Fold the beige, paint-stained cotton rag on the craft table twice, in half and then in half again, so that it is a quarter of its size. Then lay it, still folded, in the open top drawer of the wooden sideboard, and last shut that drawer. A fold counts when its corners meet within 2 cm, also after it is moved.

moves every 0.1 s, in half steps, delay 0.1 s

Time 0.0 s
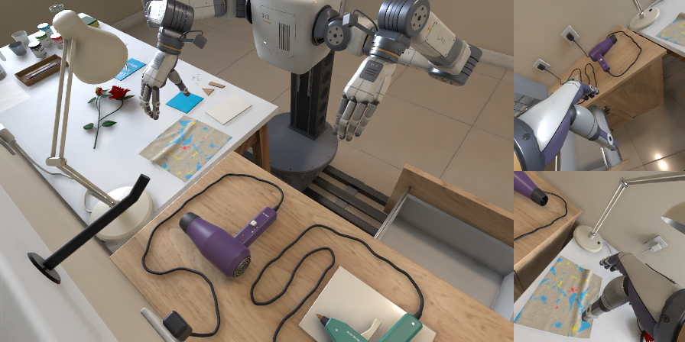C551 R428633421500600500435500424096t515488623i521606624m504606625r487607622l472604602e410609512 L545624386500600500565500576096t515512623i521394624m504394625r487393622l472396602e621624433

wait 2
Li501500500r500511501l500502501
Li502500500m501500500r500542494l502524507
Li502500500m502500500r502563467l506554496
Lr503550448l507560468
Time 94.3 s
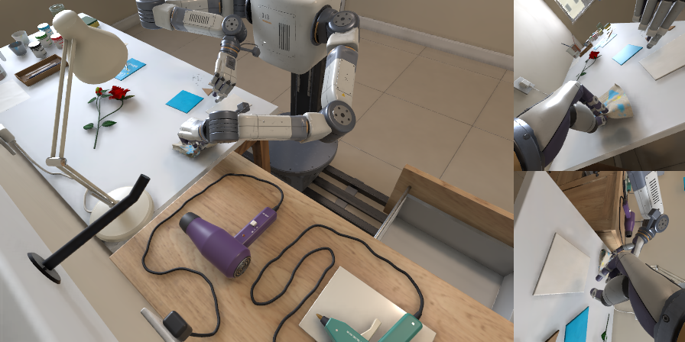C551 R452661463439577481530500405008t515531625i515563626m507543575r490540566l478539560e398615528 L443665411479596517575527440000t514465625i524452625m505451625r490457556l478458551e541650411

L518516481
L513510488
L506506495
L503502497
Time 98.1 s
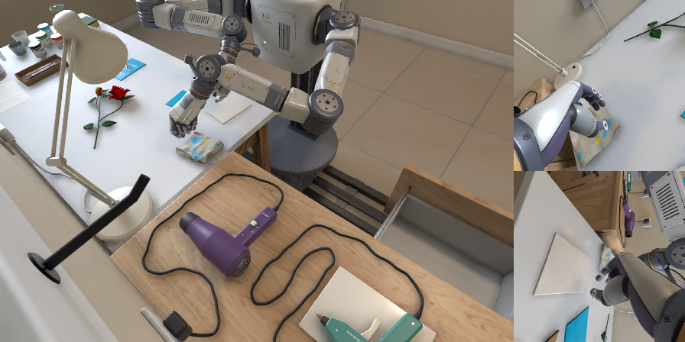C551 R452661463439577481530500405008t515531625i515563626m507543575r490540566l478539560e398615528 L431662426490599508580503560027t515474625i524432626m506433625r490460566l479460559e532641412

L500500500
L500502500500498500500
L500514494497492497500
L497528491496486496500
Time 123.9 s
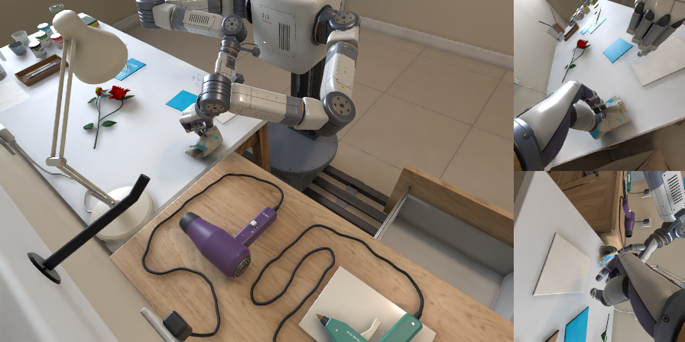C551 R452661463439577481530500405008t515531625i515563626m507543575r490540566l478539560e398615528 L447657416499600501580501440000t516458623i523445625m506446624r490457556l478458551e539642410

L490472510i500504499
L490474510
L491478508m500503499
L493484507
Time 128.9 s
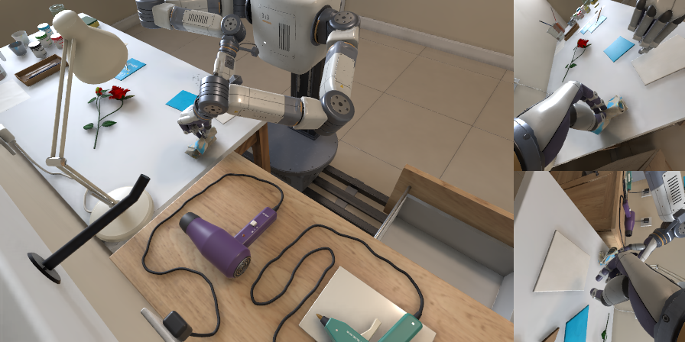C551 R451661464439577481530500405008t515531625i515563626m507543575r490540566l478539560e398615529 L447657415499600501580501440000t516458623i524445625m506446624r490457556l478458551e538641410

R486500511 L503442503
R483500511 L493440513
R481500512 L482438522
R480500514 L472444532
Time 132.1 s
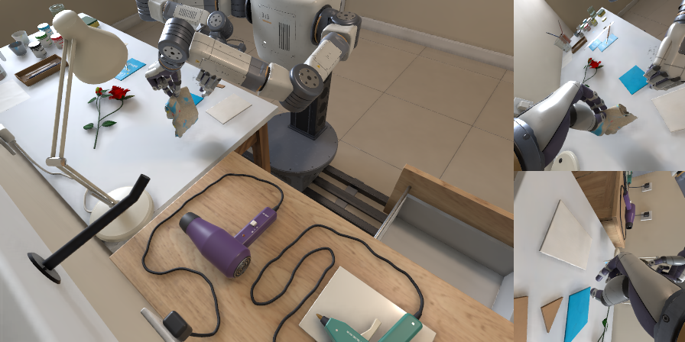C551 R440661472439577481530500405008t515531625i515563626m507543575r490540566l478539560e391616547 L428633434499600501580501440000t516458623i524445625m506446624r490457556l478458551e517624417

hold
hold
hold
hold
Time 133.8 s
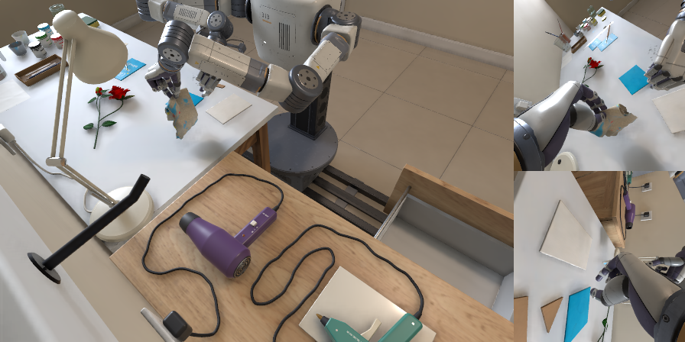C551 R440661472439577481530500405008t515531625i515563626m507543575r490540566l478539560e391616547 L427636435499600501580501440000t516458623i524445625m506446624r490457556l478458551e517626417

L513540482
L529538467
L538542462
L541544462
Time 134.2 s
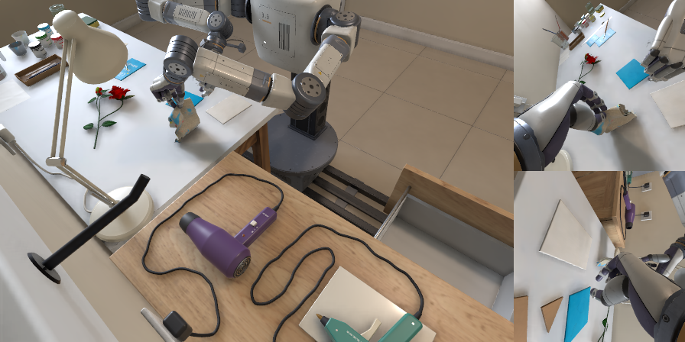C551 R440661472439577481530500405008t515531625i515563626m507543575r490540566l478539560e391616547 L430643431499600501580501440000t516458623i524445625m506446624r490457556l478458551e520631415

L539546463
L536546463e546524484
L535544464
L536544466
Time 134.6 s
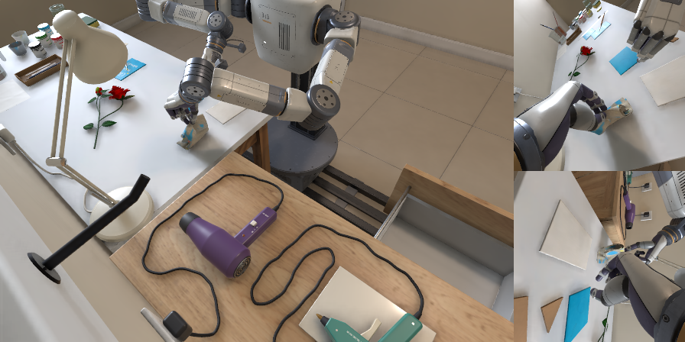C551 R440661472439577481530500405008t515531625i515563626m507543575r490540566l478539560e391616547 L438653423499600501580501440000t516458623i524445625m506446624r490457556l478458551e530638412

L536542469
L532540473
L525534477
L519526482
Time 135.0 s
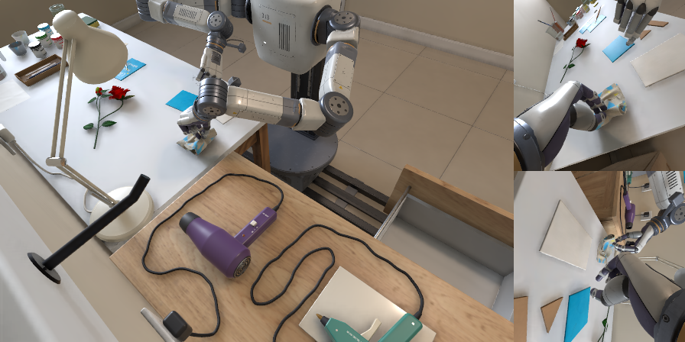C551 R440661472439577481530500405008t515531625i515563626m507543575r490540566l478539560e391616547 L446662417499600501580501440000t516458623i524445625m506446624r490457556l478458551e538643410

L510512490
L503504497
hold
L499500501
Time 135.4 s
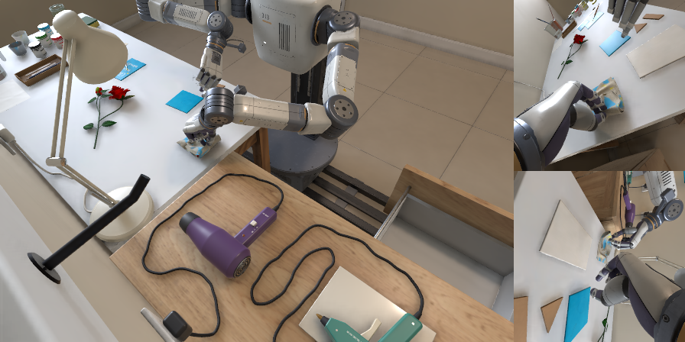C551 R440661472439577481530500405008t515531625i515563626m507543575r490540566l478539560e391616547 L448666414499600501580501440000t516458623i524445625m506446624r490457556l478458551e541645410

hold
hold
L499504501
L496508504
L494512508
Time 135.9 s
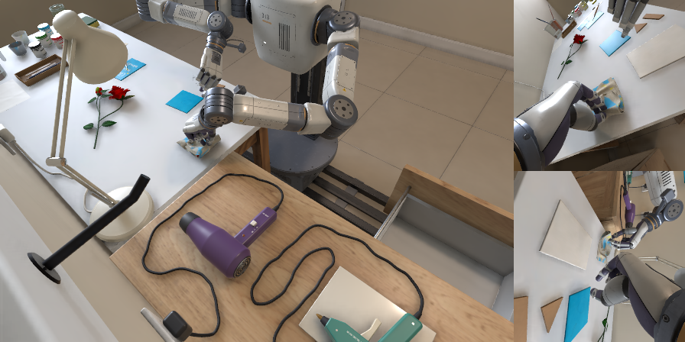C551 R440661472439577481530500405008t515531625i515563626m507543575r490540566l478539560e391616547 L448666415499600501580501440000t516458623i524445625m506446624r490457556l478458551e541645410

L491512511
L490508512
L488504514
L491502514
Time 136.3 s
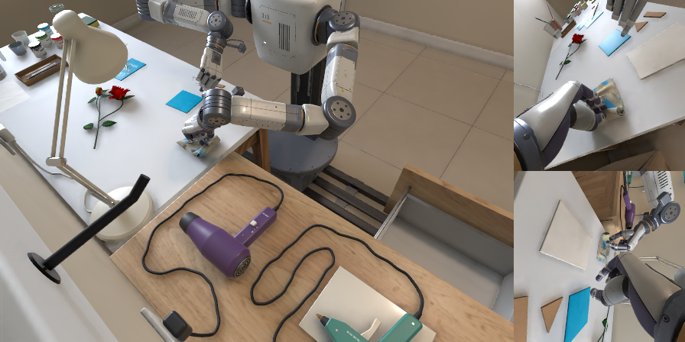C551 R440661472439577481530500405008t515531625i515563626m507543575r490540566l478539560e391616547 L446668417499600501580501440000t516458623i524445625m506446624r490457556l478458551e540646410

L494502511
hold
L499500501
hold
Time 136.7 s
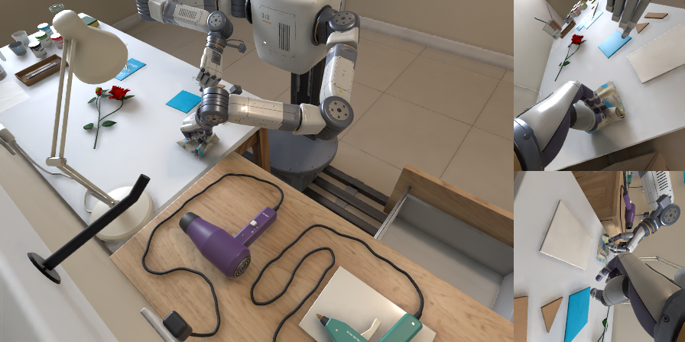C551 R440661472439577481530500405008t515531625i515563626m507543575r490540566l478539560e391616547 L445668419499600501580501440000t516458623i524445625m506446624r490457556l478458551e539646411

hold
hold
L503500494
L507500490
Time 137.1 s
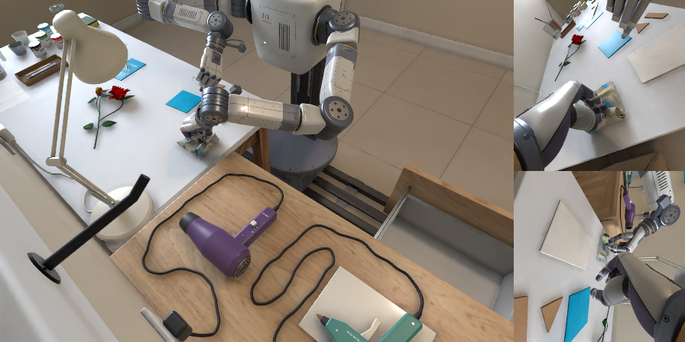C551 R440661472439577481530500405008t515531625i515563626m507543575r490540566l478539560e391616547 L445668419499600501580501440000t516458623i524445625m506446624r490457556l478458551e539646411

L512500486
L513498485
L513498485
L510500488
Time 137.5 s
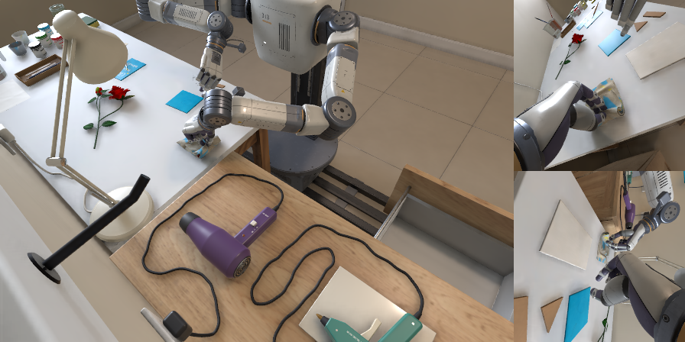C551 R440661472439577481530500405008t515531625i515563626m507543575r490540566l478539560e391616547 L447668416499600501580501440000t516458623i524445625m506446624r490457556l478458551e540646410

L506500492
hold
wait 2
Lt500495498i499503499m500502499r499500500
Lt500503500i500497500m500496500r500501502l501501503
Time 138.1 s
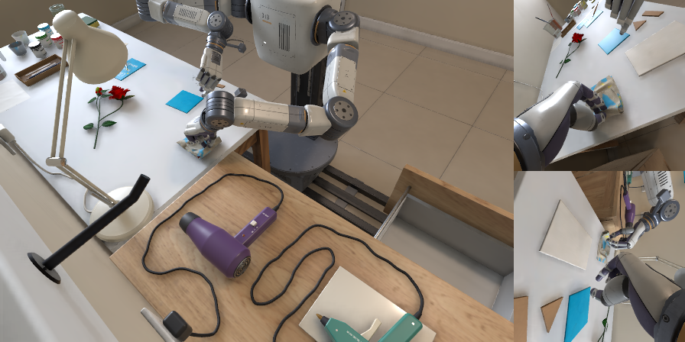C551 R440661472439577481530500405008t515531625i515563626m507543575r490540566l478539560e391616547 L448668414499600501580501440000t516458623i524445625m506446624r490457556l478458551e541646410

Lt499513501i500489500m500488501r500502505l501502507
Lt499516501i500487500m500486501r500502509l500502505
hold
Ll500500502
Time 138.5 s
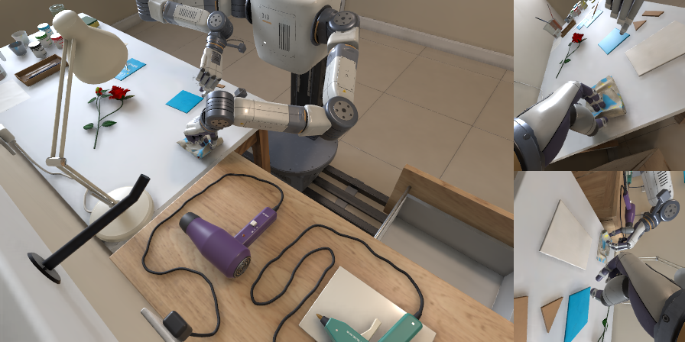C551 R440661472439577481530500405008t515531625i515563626m507543575r490540566l478539560e391616547 L448668414499600501580501440021t515471624i524434625m506434625r490460563l478460557e541646410

Lr500500502
hold
Ll501500501
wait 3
L500496500
L500486500
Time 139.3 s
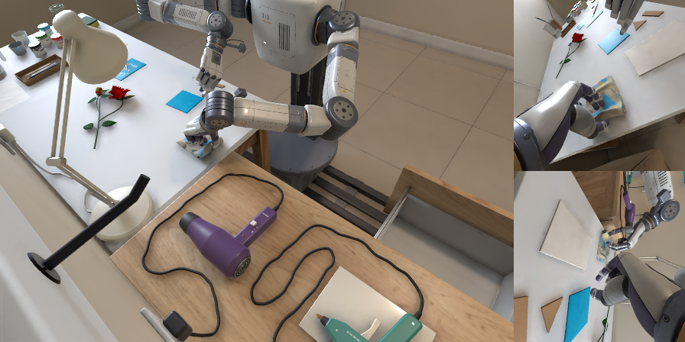C551 R440661472439577481530500405008t515531625i515563626m507543575r490540566l478539560e391616547 L448668414499600501580501440028t515474624i523432625m506432625r490460566l479460559e541646410

L499474501500496500500
L497466503500490500500
L496468504501476501500
L494478505501458501500e523486492
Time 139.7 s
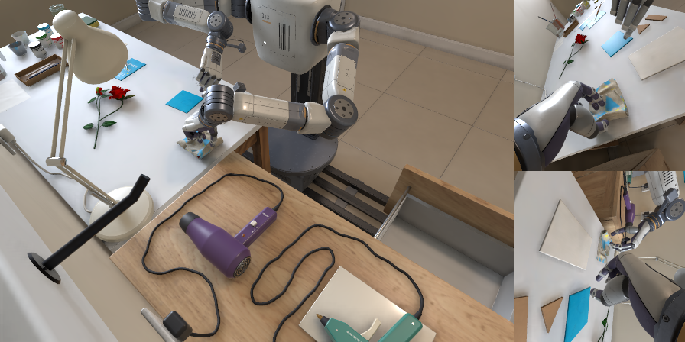C551 R440661472439577481530500405008t515531625i515563626m507543575r490540566l478539560e391616547 L448663415499600501582501443028t515474624i523432625m506432625r490460566l479460559e541644410

L491488508503444500500
L490492510504438502500
L488496511504436502500
L488496511503434500500
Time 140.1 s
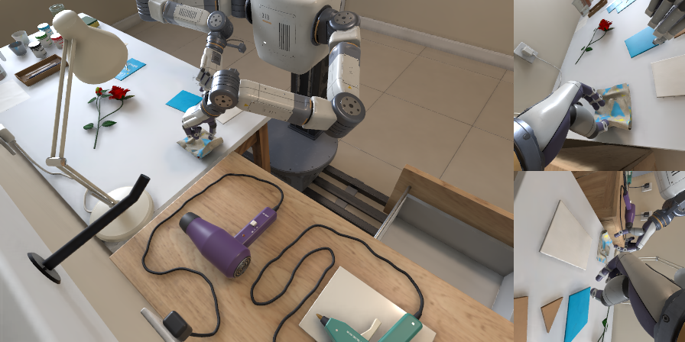C551 R440661472439577481530500405008t515531625i515563626m507543575r490540566l478539560e391616547 L446660416498600502597503476028t515474624i523432625m506432625r490460566l479460559e546642408

L488498511503434500500
L487502512503434503500
L487508512503436503500
L487508512504436502500
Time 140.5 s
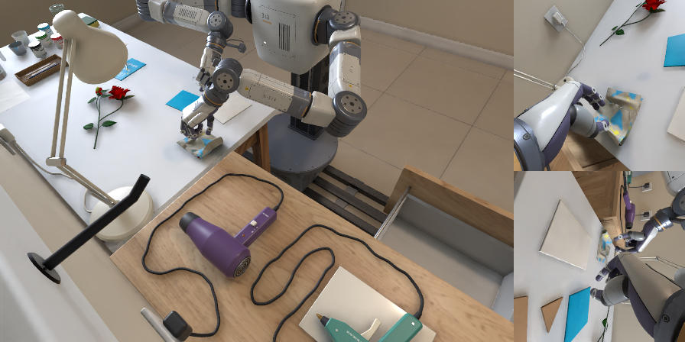C551 R440661472439577481530500405008t515531625i515563626m507543575r490540566l478539560e391616547 L443660419496600503597503524028t515474624i523432625m506432625r490460566l479460559e545641408

L487510512503436500500
L487510512503436500500
L488508511503444500500e452494513
L491506508503458500500e463492510
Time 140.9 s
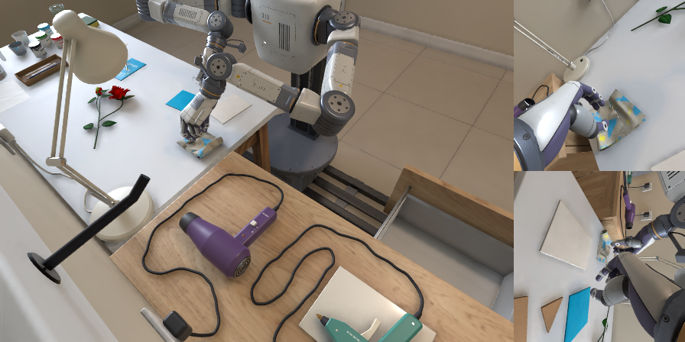C551 R440661472439577481530500405008t515531625i515563626m507543575r490540566l478539560e391616547 L441662421494600502575503566028t515474624i523432625m506432625r490460566l479460559e537641410

L496504504501474501500
L499502501500490500500
hold
hold
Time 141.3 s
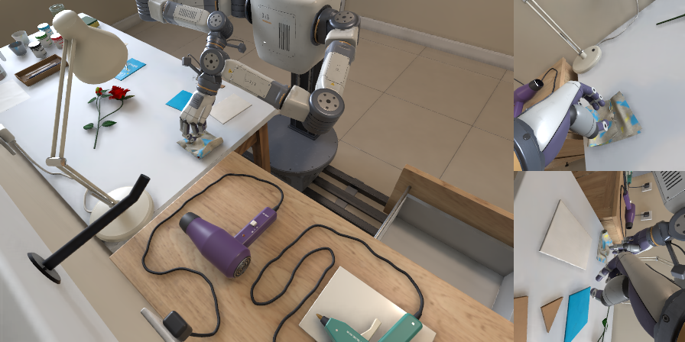C551 R440661472439577481530500405008t515531625i515563626m507543575r490540566l478539560e391616547 L439663422493600502560503580028t515474624i523432625m506432625r490460566l479460559e532640411

L504514502500502500500
L506526503500504500500
L507534502500506500500
L507534502
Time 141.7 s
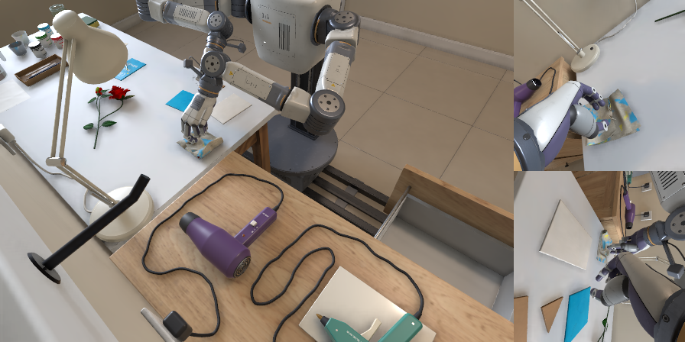C551 R440661472439577481530500405008t515531625i515563626m507543575r490540566l478539560e391616547 L440665423493600502561503579028t515474624i523432625m506432625r490460566l479460559e533642411

L504526502
L501516501
hold
L500504500
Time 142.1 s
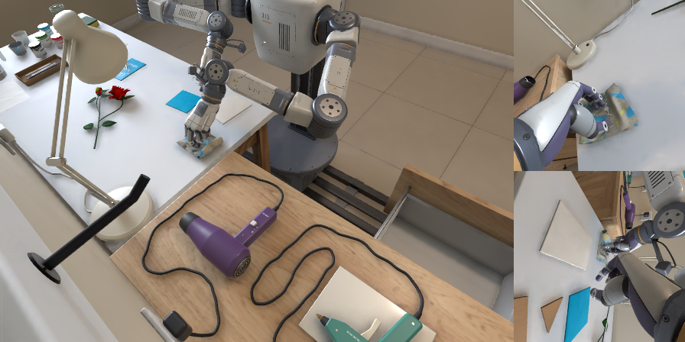C551 R440661472439577481530500405008t515531625i515563626m507543575r490540566l478539560e391616547 L441671423493600502563503578028t515474624i523432625m506432625r490460566l479460559e535645411

Lt501501501
R499500499
hold
L500506500
hold
L500508500
Lt501502500
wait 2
Lt501497500i500504500m500505500
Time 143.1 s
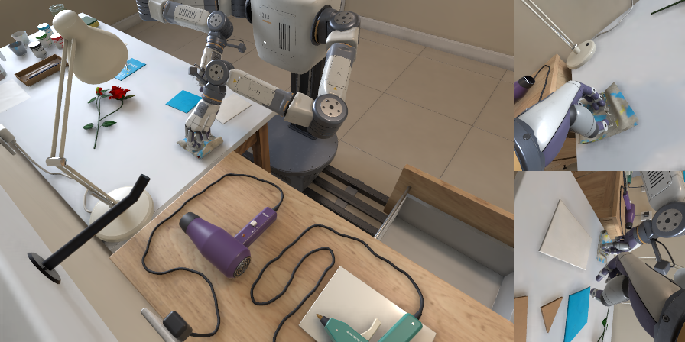C551 R440661472439577481530500405008t515531625i515563626m507543575r490540566l478539560e391616547 L441671423493600502563503578027t515474624i523432625m506432625r490460566l479460559e535645411

Lt500496500
Li500504500m500505500
Lt500496500i500504500m500505500
Lt500496500i500504500m500505500
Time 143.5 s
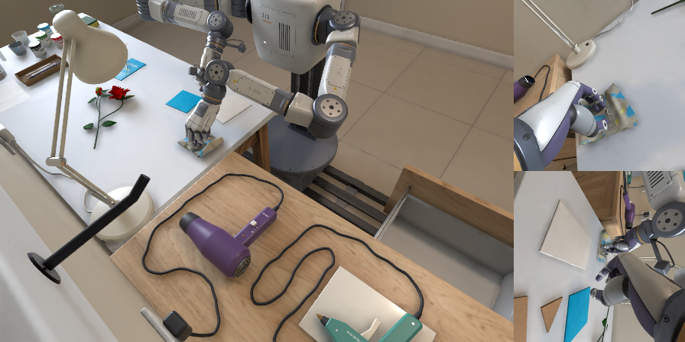C551 R440661472439577481530500405008t515531625i515563626m507543575r490540566l478539560e391616547 L441671423493600502563503578021t515472624i524436625m506437625r490460566l479460559e535645411

Lt500496500i500504500m500505500
Lt500496500i500504500m500505500
Lt500495500i500504500m500505500
Lt500495500i500504500m500505500
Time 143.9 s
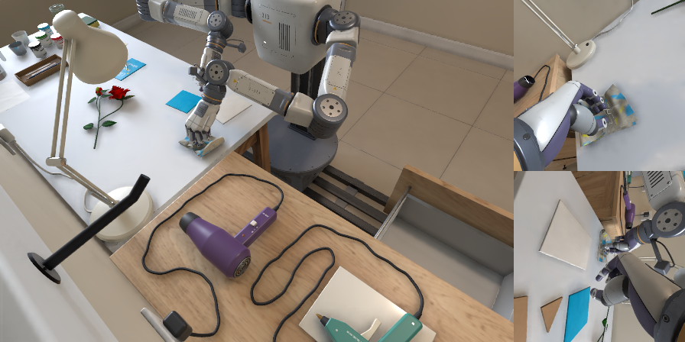C551 R440661472439577481530500405008t515531625i515563626m507543575r490540566l478539560e391616547 L441671423493600502563503578012t515469624i524441625m506443625r490460566l479460559e535645411

Lt500495500i500504500m500505500
Lt500494500i500505500m500506500
Lt500498499i500505500m500506499
Li500506500m500502499
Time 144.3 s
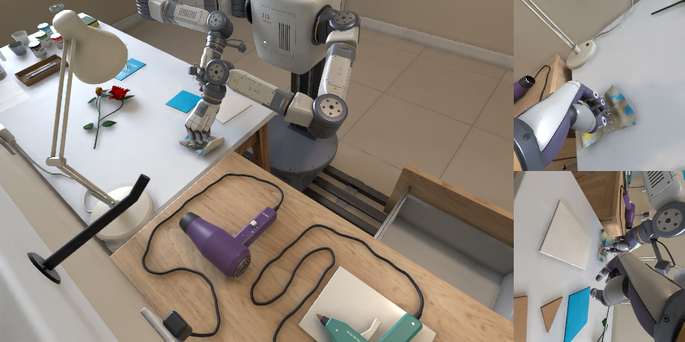C551 R440661472439577481530500405008t515531625i515563626m507543575r490540566l478539560e391616547 L441671423493600502563503578006t515467626i524445626m506447627r490460566l479460559e535645411

Li500507499
L500508500t500495499i499504499m500503499
Lt501491498i498504498m499505498r500500499
Lt501487497i498504498m499506498r500500497l500500498
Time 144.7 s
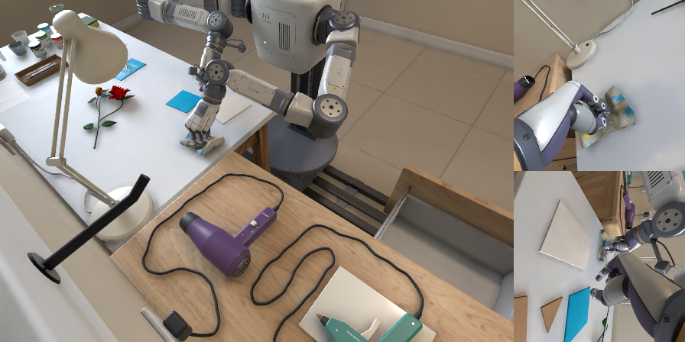C551 R440661472439577481530500405008t515531625i515563626m507543575r490540566l478539560e391616547 L441671423493600502563503578003t515468625i524450626m507449625r490460566l479460559e535645411

Lt502485496i499504498m499506497
Lr500500497l501500497
Lt502484495m500506497r500500497
Lt502484496i499503499r500500497l501499498
Lr500500497l500500498
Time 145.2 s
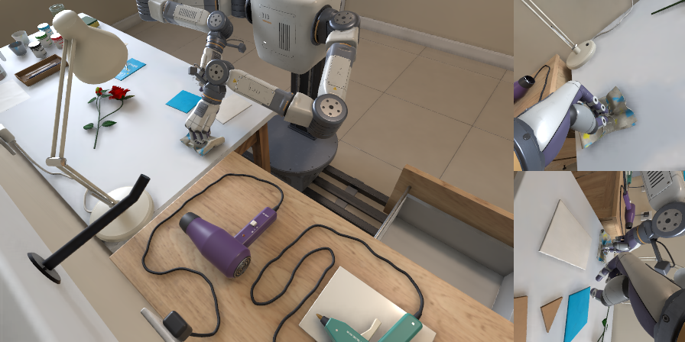C551 R440661472439577481530500405008t515531625i515563626m507543575r490540566l478539560e391616547 L441671423493600502563503578001t514467625i523452625m506451625r490460562l479460556e535645411

Lr500500497l500500498
L499506499t502484495i499505498l500500498
L499498499m499507497r500499497l500499498
L500490500l500499498
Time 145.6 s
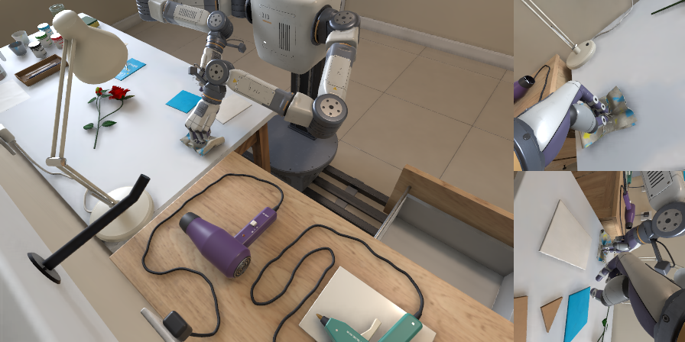C551 R440661472439577481530500405008t515531625i515563626m507543575r490540566l478539560e391616547 L441671423493600502563503578000t514466625i524452625m507451625r490460559l479460553e535645411

L499478501t502484495
L500468503t502483495r499499499l500499499
L500468503m499507497
L499476501r500498499
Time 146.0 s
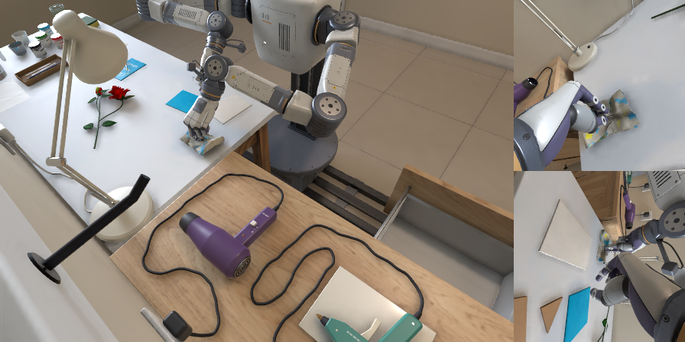C551 R440661471439577481530500405008t515531625i515563626m507543575r490540566l478539560e391616547 L441667423493600502562503578000t514467625i524453625m507451625r490459557l478459551e534643411

hold
L500496500i498505498
Lm499507496
hold
hold
